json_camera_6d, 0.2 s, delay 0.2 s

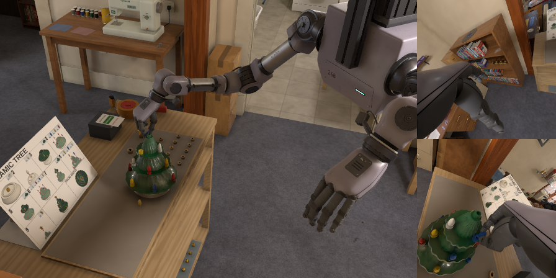R -239 -22 1656, -4 80 60, -79 34 -51, 1, tips 15 35 124, 21 56 126, 5 45 63, -12 43 56, -28 40 51. L 252 136 864, -4 80 60, 88 -26 41, 96, tips 15 12 123, 26 -105 124, 5 -106 125, -16 -106 122, -40 -102 103. Base. Camera 2083, 4 -80 -60
{"right": {"position": [-0.239, -0.022, 1.656], "rotation": [0.614, 0.497, -0.613, -0.788, 0.344, -0.511], "gripper": 0.001, "thumb": [0.015, 0.035, 0.124], "index": [0.021, 0.056, 0.126], "middle": [0.005, 0.045, 0.063], "ring": [-0.012, 0.043, 0.056], "little": [-0.028, 0.040, 0.051]}, "left": {"position": [0.252, 0.136, 0.864], "rotation": [-0.482, -0.539, 0.691, 0.875, -0.262, 0.407], "gripper": 0.096, "thumb": [0.015, 0.012, 0.123], "index": [0.026, -0.105, 0.124], "middle": [0.005, -0.106, 0.125], "ring": [-0.016, -0.106, 0.122], "little": [-0.040, -0.102, 0.103]}, "base": [0.000, 0.000, 0.000]}

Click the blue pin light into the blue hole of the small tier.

{"right": {"position": [-0.239, -0.013, 1.661], "rotation": [0.614, 0.497, -0.613, -0.788, 0.344, -0.510], "gripper": 0.000, "thumb": [0.018, 0.049, 0.120], "index": [0.020, 0.041, 0.119], "middle": [0.005, 0.045, 0.063], "ring": [-0.012, 0.043, 0.056], "little": [-0.027, 0.040, 0.052]}, "left": {"position": [0.252, 0.136, 0.864], "rotation": [-0.482, -0.539, 0.691, 0.875, -0.262, 0.407], "gripper": 0.096, "thumb": [0.015, 0.012, 0.123], "index": [0.026, -0.105, 0.124], "middle": [0.005, -0.106, 0.125], "ring": [-0.016, -0.106, 0.122], "little": [-0.040, -0.102, 0.103]}, "base": [0.000, 0.000, 0.000]}
